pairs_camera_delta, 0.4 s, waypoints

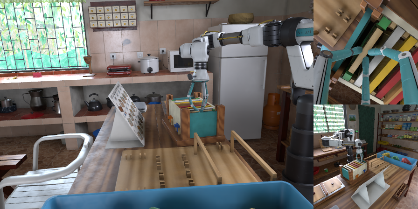R 213 30 1158, 1 99 16, -24 -16 96, 12, tips 0 -14 202, 8 8 198, -11 6 197. Base. Camera 496, -4 -96 -26

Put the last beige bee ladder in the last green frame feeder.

position x=-1 y=-14 z=-4 grip=+6 thumb thumb_x=+0 thumb_y=-4 thumb_z=-1 index index_x=+2 index_y=+1 index_z=+0 middle middle_x=-2 middle_y=+1 middle_z=+0 | base forward=+0 left=+1 turn_left=+0.0
